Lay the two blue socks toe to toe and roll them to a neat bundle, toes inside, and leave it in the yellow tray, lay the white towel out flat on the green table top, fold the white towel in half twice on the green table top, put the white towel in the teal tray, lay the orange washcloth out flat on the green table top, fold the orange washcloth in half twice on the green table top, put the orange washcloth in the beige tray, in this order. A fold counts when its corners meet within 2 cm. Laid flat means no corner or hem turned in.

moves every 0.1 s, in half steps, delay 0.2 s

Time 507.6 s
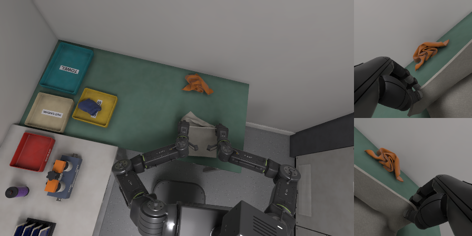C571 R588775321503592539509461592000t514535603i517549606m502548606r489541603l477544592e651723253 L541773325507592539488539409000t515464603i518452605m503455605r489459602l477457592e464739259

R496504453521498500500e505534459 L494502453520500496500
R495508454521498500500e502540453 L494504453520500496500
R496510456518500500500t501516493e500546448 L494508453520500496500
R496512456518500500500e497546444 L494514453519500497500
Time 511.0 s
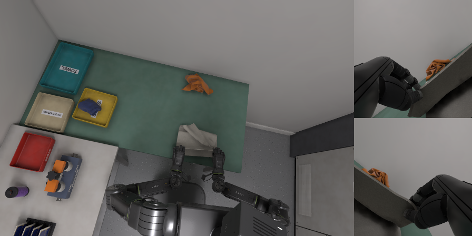C571 R584782292504570572508428569000t514536603i517549606m502548606r489541603l477544592e647746215 L537781295515569571491572431000t515463603i519452605m503455605r489460602l477457592e457747232

R499502490503500500500e496504483 L498502491503500500500
R498504486 L498504489
R500506484504500499500e492508472 L497504487504500499500e501506480
R500510484 L497508487
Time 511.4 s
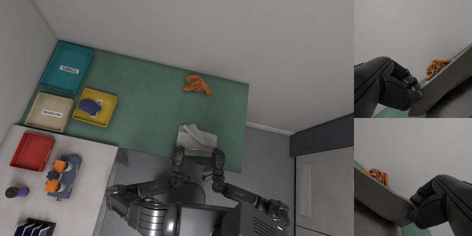C571 R584783292503569572508428569000t514536603i517549606m502548606r489541603l477544592e647746214 L537781294515569571491572432000t515463603i519452605m503455605r489460602l477457592e457746232

R498512486503500500500e491510474 L495512485e505508472
R498514486503500500500 L495518485503500500500
R498516489e486510475 L495520485
R498518489503500500500 L497524484
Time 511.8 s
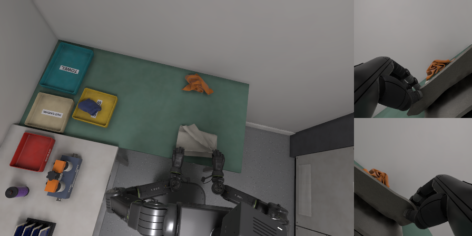C571 R584784290503568573507427568000t514536603i517549606m502548606r489541603l477544592e646748210 L537783292516568572492573433000t515463603i519452605m503455605r489460602l477457592e457747229

R498520489 L497526484502500499500
R499516490 L498520489
L499512493
hold
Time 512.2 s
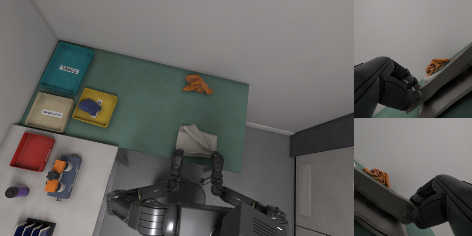C571 R584787288503567574507426567000t514536603i517549606m502548606r489541603l477544592e644749207 L536787290516567573492574434000t515463603i519452605m503455605r489460602l477457592e458748227

hold
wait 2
Lt500488495i498510496m500503498r500498500l499499500
Lt499499499i499502499m500496500r500492500l498492501
Lt498512501i499493499m500489500r500486500l499485500
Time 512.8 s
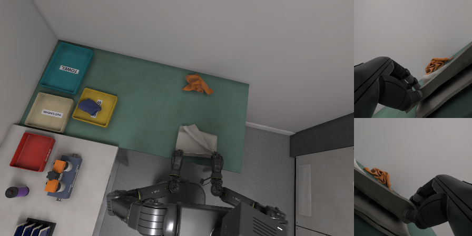C571 R584788288503567574507426567000t514536603i517549606m502548606r489541603l477544592e644749207 L536788290516567573492574434000t515463603i519452605m503455605r489460602l477457592e458748226

Lt498517502i500491500m500487500r500483501
Lt498518502i500490500m500489500r500489500
Lt499509501i500495500m500495500l501494500
Lt500502500
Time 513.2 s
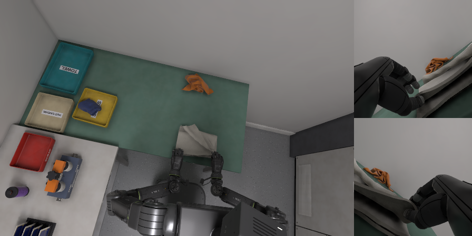C571 R584788288503567574507426567000t514536603i517549606m502548606r489541603l477544592e644749207 L536788290516567573492574434018t513475604i518445605m503444605r489444603l476444592e458748226

hold
Lt500499500
hold
L499498496
L499496493
L497492487
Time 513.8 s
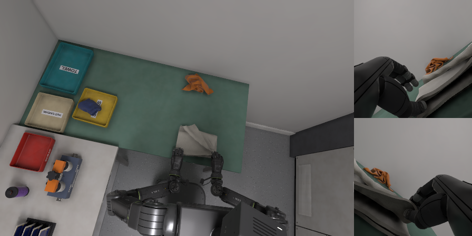C571 R584788288503567574507426567000t514536603i517549606m502548606r489541603l477544592e644749207 L536788290516567573492574434026t513480604i518442605m503441605r489441602l477439592e458748226

L496488480
L495484475
L495480473
L493478474e491496474
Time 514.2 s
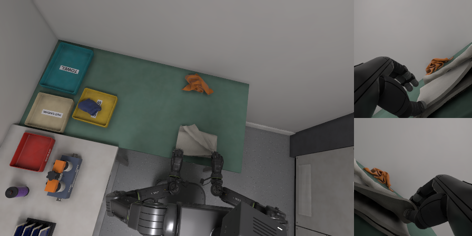C571 R584788288503567574507426567000t514536603i517549606m502548606r489541603l477544592e644749207 L536787288516567573492574433026t513480604i518442605m503441605r489441602l477439592e457748225

L496476477
L495474485497500500500
L496472495490504501500
L495470507483506504500
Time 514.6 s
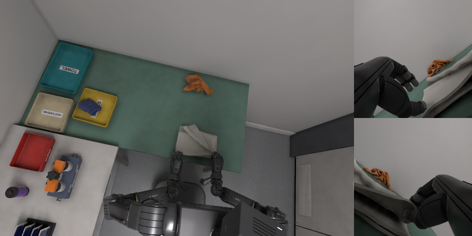C571 R584788288503567574507426567000t514536603i517549606m502548606r489541603l477544592e644749207 L535783284516567572492574433026t513480604i518442605m503441605r489441602l477439592e455747222

L492468515477510504500
L488464523477510504500
L485462531476510502500
L480460538476512502500
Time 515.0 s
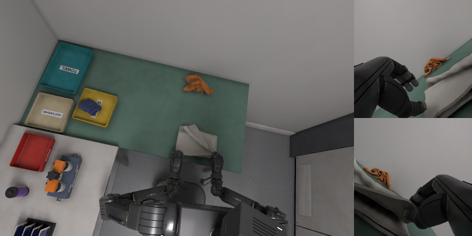C571 R584788288503567574507426567000t514536603i517549606m502548606r489541603l477544592e644749207 L534779285517574565488567427026t513480604i518441605m503441605r489441602l477439592e452745223

L478456545476512502500
L476454552476512502500
L476452558476510502500
L479458549481508503500
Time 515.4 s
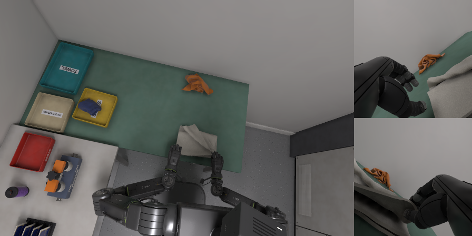C571 R584788288503567574507426567000t514536603i517549606m502548606r489541603l477544592e644749207 L531773291520582553483556419026t513480604i518441605m503441605r489441602l477439592e446739228

L486472530487506500500
hold
hold
hold
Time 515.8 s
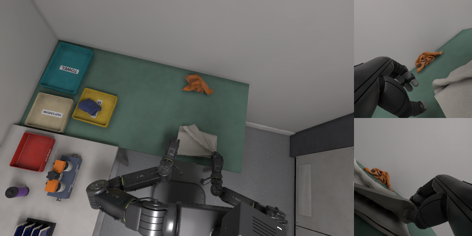C571 R584788288503567574507426567000t514536603i517549606m502548606r489541603l477544592e644749207 L528768298521587544479548415026t513480604i518441605m503441605r489441602l477439592e442732236

hold
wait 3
L503500497
hold
hold
